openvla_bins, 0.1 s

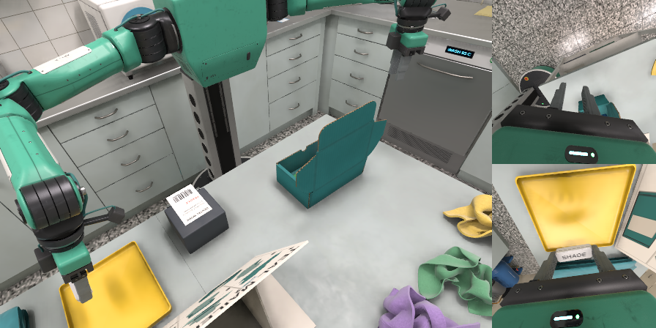R -336 236 559, -10 84 53, 68 45 -58, 69. L 437 -265 808, 10 72 69, 6 68 -73, 32. Camera 625, -10 -72 -68

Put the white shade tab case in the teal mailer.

140 117 131 129 123 123 146 128 128 128 128 128 128 74
